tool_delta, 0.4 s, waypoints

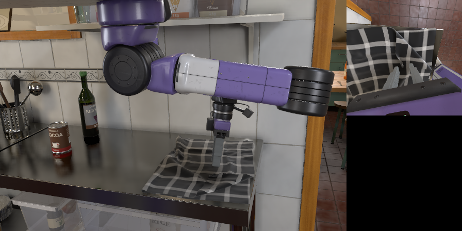R 117 464 972, -15 99 -8, -6 -9 -99, 33. Camera 1416, -1 30 95, 100 5 0

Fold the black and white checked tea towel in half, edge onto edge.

R496493535510511493500
